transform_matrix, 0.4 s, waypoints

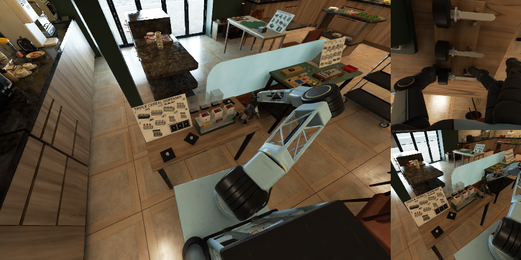R 625 -501 25, 0 -1 -100, 18 -98 1, 64, tips 0 -48 176, 30 114 165, 0 40 177, -30 113 166. Base. Camera 10 182 938, 57 -18 -80, -30 -96 0
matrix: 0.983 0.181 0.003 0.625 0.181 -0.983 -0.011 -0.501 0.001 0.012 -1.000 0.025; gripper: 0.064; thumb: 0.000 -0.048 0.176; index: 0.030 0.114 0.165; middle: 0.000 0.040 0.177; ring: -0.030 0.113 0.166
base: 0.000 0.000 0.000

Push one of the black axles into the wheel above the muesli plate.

matrix: 0.966 0.258 0.007 0.618 0.258 -0.966 -0.021 -0.522 0.001 0.022 -1.000 0.022; gripper: 0.049; thumb: 0.000 -0.036 0.175; index: 0.030 0.101 0.174; middle: 0.000 0.026 0.176; ring: -0.030 0.101 0.174
base: 0.000 0.000 -0.001
